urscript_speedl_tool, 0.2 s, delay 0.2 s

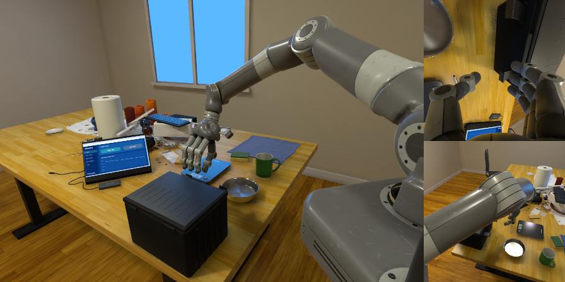R -63 417 810, -28 88 -39, -51 -47 -72, 63, tips 0 -42 176, 30 43 178, 0 45 178, -30 43 178. Camera 585, -1 37 93, 100 4 0

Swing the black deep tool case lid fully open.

speedl(in_tool([0.059, 0.028, 0.014, -0.60, -0.01, -0.01]), a=5)
rq_move(181)
set_thumb([0.000, 0.069, -0.012])
set_index([0.000, -0.024, -0.001])
set_middle([0.000, -0.017, 0.000])
set_ring([0.000, -0.024, -0.001])
